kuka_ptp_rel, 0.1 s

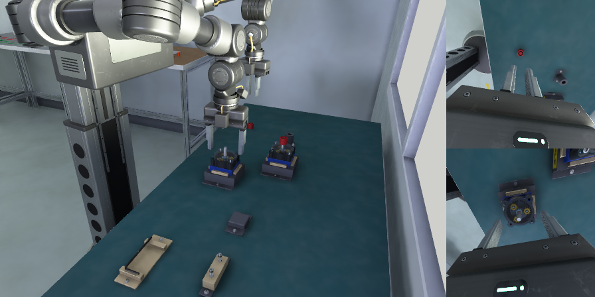R joints 98 6 -110 101 -70 4 83, 477 -52 101, 0 0 -100, 98 18 0, 79. L joints 112 47 -119 136 -70 1 -97, 387 304 147, 0 0 -100, 100 -3 0, 20. Torso joints 786. Base. Camera 864 -739 515, -44 77 -47, 86 50 1

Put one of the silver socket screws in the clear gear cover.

R: PTP_REL {A1 1.30, A2 1.82, A3 -1.70, A4 0.14, A5 1.37, A6 0.96, A7 -8.52}
L: PTP_REL {A1 0.14, A2 -0.04, A3 0.05, A4 0.01, A5 -0.05, A6 0.18, A7 0.06}
SET_torso({t1 -0.9})
